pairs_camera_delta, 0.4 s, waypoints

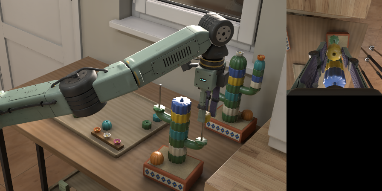R 174 48 1131, -3 87 50, -55 40 -73, 34. Base. Camera 860, 3 -86 -50

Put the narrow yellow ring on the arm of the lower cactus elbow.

position x=-1 y=+27 z=+14 grip=-6
